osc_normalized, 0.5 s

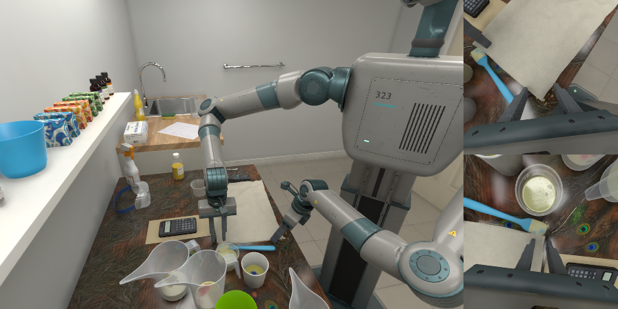R 348 -447 815, 0 0 -100, 68 -74 0, 29. L 202 -266 816, -2 -37 -93, -100 5 0, 68. Camera 862 -38 1508, -73 -50 -46, -56 83 0

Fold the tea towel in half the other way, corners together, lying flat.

[-0.037, 0.039, -0.001, 0.005, -0.005, -0.001, 0.84, 0.003, -0.004, 0.000, 0.004, -0.008, -0.002, 0.71]
